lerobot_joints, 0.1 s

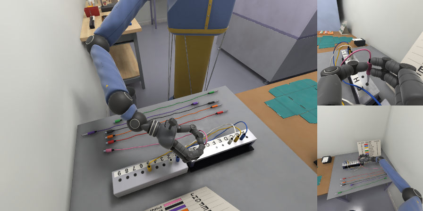R joints 54 34 -67 80 -34 28 132, 886 48 150, 11 96 -26, 99 -10 3, 4, tips 0 -16 159, 15 10 160, -15 11 161. Torso joints 793. Base. Camera 1154 -40 652, -66 -17 -73, -19 98 -5
{"j1.pos": 54.0, "j2.pos": 34.0, "j3.pos": -67.1, "j4.pos": 79.6, "j5.pos": -34.3, "j6.pos": 28.3, "j7.pos": 132.3, "grip.pos": 3, "thumb_x.pos": 0.0, "thumb_y.pos": -16.0, "thumb_z.pos": 158.7, "index_x.pos": 15.2, "index_y.pos": 10.0, "index_z.pos": 159.7, "middle_x.pos": -15.2, "middle_y.pos": 11.5, "middle_z.pos": 160.8, "t1.pos": 793.3, "forward.pos": 0.0, "left.pos": 0.0, "turn_left.pos": 0.0}

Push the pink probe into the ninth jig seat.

{"j1.pos": 53.9, "j2.pos": 33.8, "j3.pos": -67.4, "j4.pos": 79.3, "j5.pos": -34.2, "j6.pos": 28.1, "j7.pos": 131.6, "grip.pos": 0, "thumb_x.pos": 0.0, "thumb_y.pos": -12.7, "thumb_z.pos": 157.2, "index_x.pos": 15.2, "index_y.pos": 8.3, "index_z.pos": 158.8, "middle_x.pos": -15.2, "middle_y.pos": 7.0, "middle_z.pos": 158.6, "t1.pos": 793.3, "forward.pos": 0.0, "left.pos": 0.0, "turn_left.pos": 0.0}
